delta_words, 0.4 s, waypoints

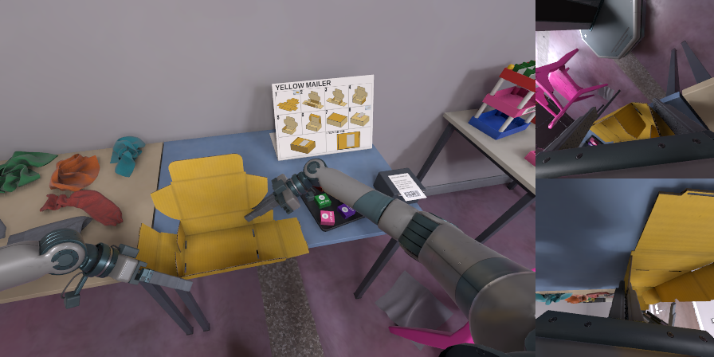R -60 692 486, -82 51 -26, 20 -17 -97, 2. L -253 673 272, 55 82 12, -78 47 41, 128. Base. Camera 1515, 0 73 69, 100 0 0

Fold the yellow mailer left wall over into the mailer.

R down 8 near 6 tipaway 4 tipleft 1 close 2 L right 20 up 6 away 5 tipnear 3 cw 1 tipleft 16 B500500500
